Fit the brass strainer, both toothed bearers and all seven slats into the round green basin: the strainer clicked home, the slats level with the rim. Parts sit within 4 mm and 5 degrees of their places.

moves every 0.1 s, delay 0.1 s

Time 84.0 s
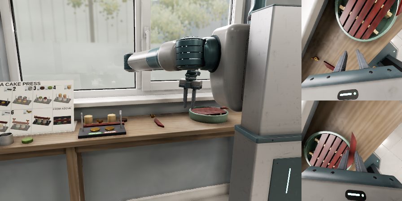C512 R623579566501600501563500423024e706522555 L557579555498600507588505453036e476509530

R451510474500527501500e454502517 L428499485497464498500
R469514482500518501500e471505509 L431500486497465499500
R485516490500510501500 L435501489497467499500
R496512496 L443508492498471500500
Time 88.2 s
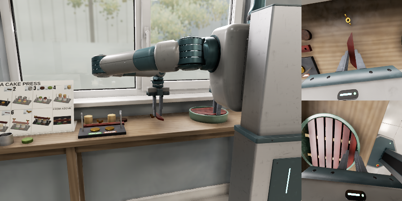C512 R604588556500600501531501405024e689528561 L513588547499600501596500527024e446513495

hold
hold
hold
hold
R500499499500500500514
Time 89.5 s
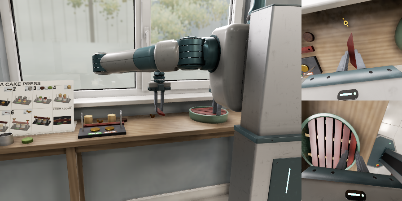C512 R604588556501600501531501405031e689528561 L516582549500600501598500521024e447510497

R513480508 L563487538504533503500e547494562
R524475515500500500520 L570492543505537503500e556495564
R537469522 L574495544505539504500e562498562
R546467528500500500521 L574497544505539504500e566498557
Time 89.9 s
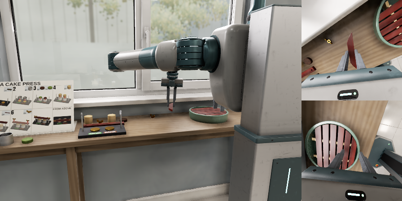C512 R609581560501600501531501405060e692524561 L537578563498600506598503482024e461508517

R552465534 L572498544505539504500e566498550
R554466536500500500522 L570499544504538505500e569497545
R554466537 L571500543504538505500e571497540
R552466535500500500519 L570499542504538506500e572495535
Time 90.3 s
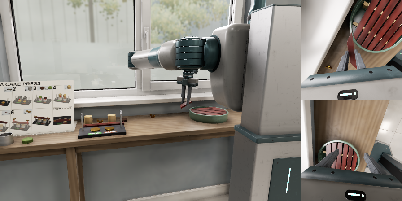C512 R627569572500600501531501405103e707515556 L561578579496599511579510440024e484507535

R549466534 L568499542505537506500e571495529
R542470528500500499506 L561501539504534506500e567497523
R532478521 L552507535504530505500e560501517
R520487512 L538514528503523504500
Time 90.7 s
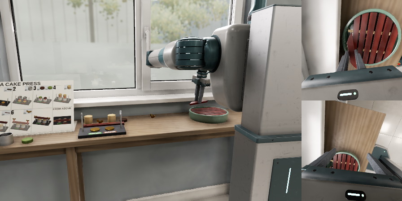C512 R643559584500600500531500405128e719508550 L584578593494598516546517413024e508505547

L521518519502514502500
L507517511
L500511505501502500500
L498504501
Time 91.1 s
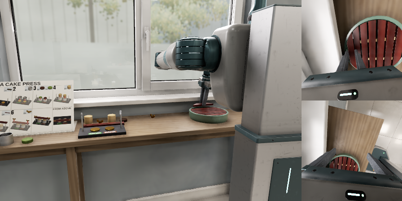C512 R647557586501600500531500405128e721506549 L592584600494598519531520407024e521507549

hold
hold
hold
hold
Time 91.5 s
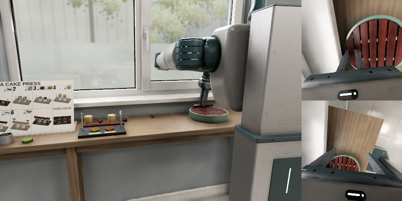C512 R647557586501600501531500405128e721506549 L592585600494598519530520407024e521508549

hold
L498499499
R498498498 L497499499
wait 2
R498499499
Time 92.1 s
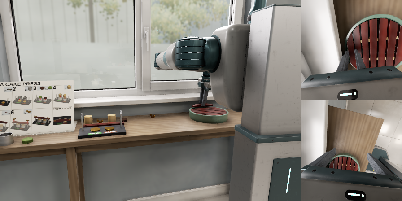C512 R646557586501600501531500405128e721506549 L591585600494598519530520407024e520508549

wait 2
L497501500
L495503501
L494506502
L495507502
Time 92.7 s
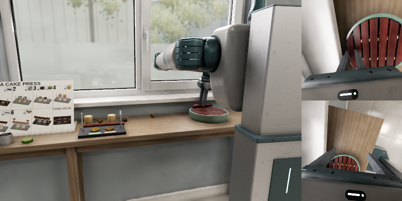C512 R646557586501600501531500405128e720506549 L591585600494598519530520407024e520508549

L497507500
L499505499
L499504498
hold
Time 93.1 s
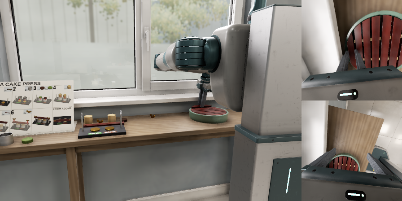C512 R646557586501600501531500405128e720506549 L590587601493598519530520407024e520509549

hold
hold
L499502498
L499503497500500499515
L499503497500500499505
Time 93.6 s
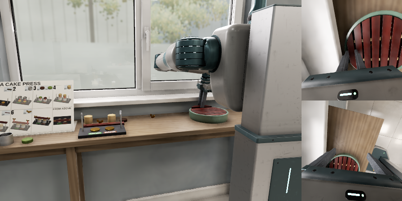C512 R646557586501600501531500405128e720506549 L590588601493598519530520407024e520509549

hold
L500502498
hold
hold
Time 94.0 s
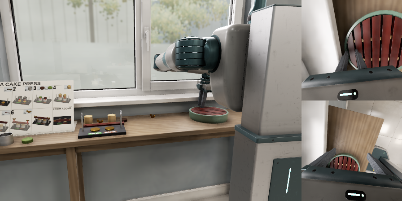C512 R646557586501600501531500405128e720506549 L590588601494598519530520407028e519510549

L500501498
L500495497
L500486495
L501469490
L500456482498500499515e492474500
L493451468495500498500
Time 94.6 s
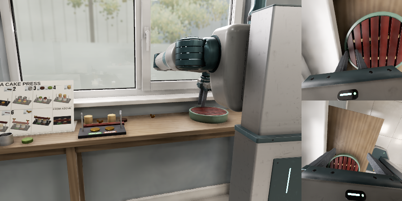C512 R646557586501600500531500405128e720506549 L590584600494598519530520407029e519508549

L485454455491500497540
L478459447488500497540
L476463446487500496540
L480471456489500497540
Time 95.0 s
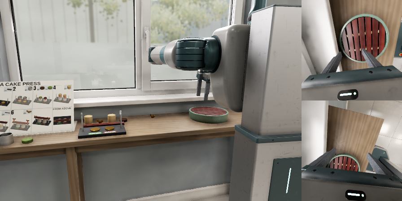C512 R646557586501600501531500405128e720506549 L587568587497599512531512406084e510499547

L486480469492500498515
R500499499 L493488482
L496495491497500500500
hold
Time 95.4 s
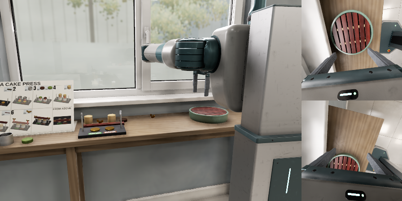C512 R646557586501600501531500405128e721506549 L581561575500600502531502405128e502496544

L499499498
hold
hold
hold
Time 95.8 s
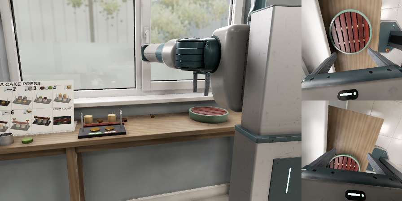C512 R646557586501600501531500405128e721506549 L581560574500600501531501405128e502496544

hold
hold
hold
hold
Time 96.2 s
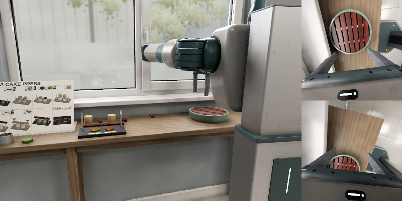C512 R646557586501600501531500405128e721506549 L581560574500600501531501405128e502496544

hold
hold
hold
hold
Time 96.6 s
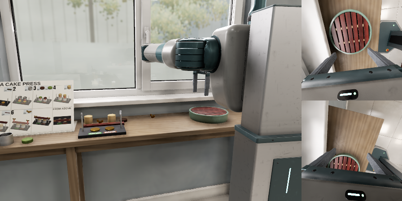C512 R646557586501600501531500405128e721506549 L581560574500600501531501405128e502496544

done
